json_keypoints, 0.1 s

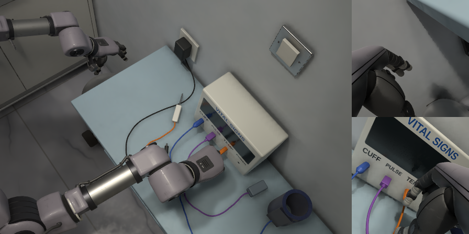R 585 -518 898, 26 2 -97, 97 -5 26, 23, tips 15 16 125, 22 64 125, 5 44 74, -11 40 66, -27 38 59. L 595 -13 734, 0 0 -100, -100 0 0, 96, tips 15 12 123, 26 -105 124, 5 -106 125, -16 -106 122, -40 -102 103. Camera 270 -651 1855, 31 27 -91, 79 -61 9
{"right": {"points": [553.9, -520.2, 1013.9, 563.9, -517.1, 892.5, 605.5, -519.3, 903.5], "thumb": [14.8, 15.6, 124.5], "index": [22.0, 63.9, 125.5], "middle": [5.0, 43.6, 74.3], "ring": [-11.3, 40.4, 65.9], "little": [-27.1, 37.8, 59.2]}, "left": {"points": [594.6, -12.6, 853.7, 536.5, -12.7, 733.7, 652.5, -12.7, 733.7], "thumb": [15.0, 12.0, 123.1], "index": [25.9, -105.4, 124.4], "middle": [5.0, -106.2, 125.3], "ring": [-16.1, -106.3, 121.7], "little": [-39.7, -102.0, 103.2]}}

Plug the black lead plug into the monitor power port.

{"right": {"points": [547.3, -520.5, 1019.6, 562.5, -509.9, 899.9, 594.4, -514.6, 908.1], "thumb": [14.8, 26.6, 124.5], "index": [21.3, 63.6, 125.4], "middle": [5.0, 43.4, 73.9], "ring": [-11.5, 40.6, 65.8], "little": [-27.5, 38.3, 59.1]}, "left": {"points": [595.0, -12.1, 853.7, 536.6, -12.1, 733.9, 652.6, -12.2, 733.6]}}
